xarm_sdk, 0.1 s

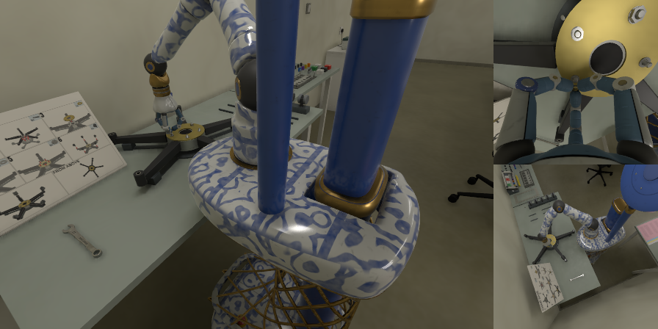R 530 -78 869, 0 0 -100, -99 -15 0, 9, tips 0 -13 131, 11 5 131, -10 6 131. Base. Camera -230 452 1296, 49 -66 -56, -82 -58 -3
arm.set_servo_cartesian([530.3, -77.7, 869.0, -180.0, -0.2, -81.2])
arm.set_gripper_position(52)
arm.move_thumb(0.0, -12.9, 131.4)
arm.move_index(11.0, 5.2, 131.2)
arm.move_middle(-10.5, 5.6, 131.4)
base.move(0.0, 0.0, 0.0)

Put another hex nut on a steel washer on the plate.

arm.set_servo_cartesian([531.2, -78.5, 864.4, -179.9, -0.2, -81.3])
arm.set_gripper_position(0)
arm.move_thumb(0.0, -11.0, 130.1)
arm.move_index(7.6, 3.0, 128.6)
arm.move_middle(-6.2, 3.3, 128.9)
base.move(0.0, -0.1, 0.0)
